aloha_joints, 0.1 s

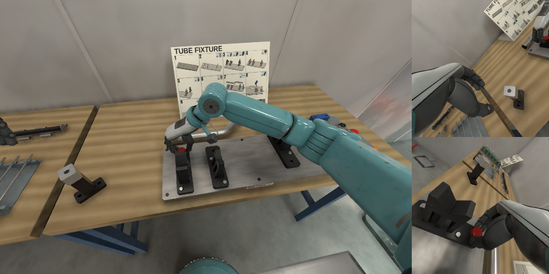R joints 71 21 -67 95 72 -67 -12, 481 16 916, 0 -1 -100, 23 97 -1, 22, tips 14 27 125, 21 64 126, 4 64 125. L joints 143 93 -108 131 88 -79 30, 396 360 1098, 0 0 -100, -98 17 0, 47, tips 15 -16 125, 24 -77 126, 6 -78 125. Torso joints 285. Base. Camera 154 -13 1338, 66 -11 -75, -17 -99 0
[2.497, 1.628, -1.888, 2.292, 1.532, -1.377, 0.521, 0.49, 0.015, -0.016, 0.125, 0.024, -0.077, 0.126, 0.006, -0.078, 0.125, 1.236, 0.373, -1.167, 1.658, 1.260, -1.178, -0.203, 0.22, 0.014, 0.027, 0.125, 0.021, 0.064, 0.126, 0.004, 0.064, 0.125, 0.285, 0.000, 0.000, 0.000]

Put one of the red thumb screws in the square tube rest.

[2.496, 1.626, -1.888, 2.291, 1.531, -1.376, 0.522, 0.49, 0.015, -0.015, 0.125, 0.024, -0.077, 0.126, 0.006, -0.078, 0.125, 1.204, 0.385, -1.187, 1.806, 0.939, -1.224, 0.322, 0.07, 0.015, 0.035, 0.123, 0.020, 0.057, 0.125, 0.004, 0.061, 0.124, 0.285, 0.000, 0.000, 0.000]
